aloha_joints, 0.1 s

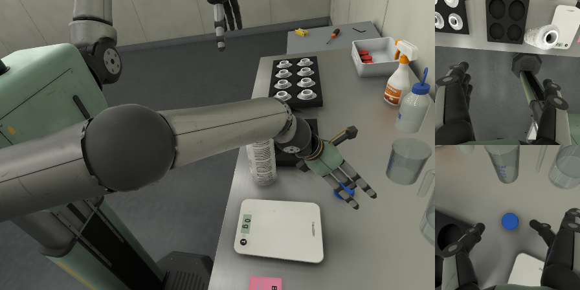R joints 100 -12 -127 63 -34 -4 -120, 700 178 113, 51 32 -80, 42 -90 -9, 81, tips 0 -51 145, 23 99 132, 0 48 147, -23 99 132. L joints -1 142 16 112 -75 52 -142, 408 385 425, 0 0 -100, 0 -100 0, 126, tips 0 76 145, 23 -74 147, 0 -74 147, -23 -74 147. Torso joints 830. Camera 590 -323 654, -30 71 -64, 95 22 -20
[-0.016, 2.485, 0.287, 1.956, -1.316, 0.914, -2.479, 1.00, 0.000, 0.076, 0.145, 0.023, -0.074, 0.147, 0.000, -0.074, 0.147, -0.023, -0.074, 0.147, 1.744, -0.201, -2.214, 1.106, -0.585, -0.063, -2.086, 0.64, 0.000, -0.051, 0.145, 0.023, 0.099, 0.132, 0.000, 0.048, 0.147, -0.023, 0.099, 0.132, 0.830]

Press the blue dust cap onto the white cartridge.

[-0.016, 2.484, 0.287, 1.958, -1.317, 0.914, -2.479, 1.00, 0.000, 0.076, 0.145, 0.023, -0.074, 0.147, 0.000, -0.074, 0.147, -0.023, -0.074, 0.147, 1.659, -0.206, -2.197, 1.004, -0.537, -0.059, -2.331, 0.52, 0.000, -0.046, 0.145, 0.023, 0.102, 0.130, 0.000, 0.041, 0.146, -0.023, 0.102, 0.130, 0.831]
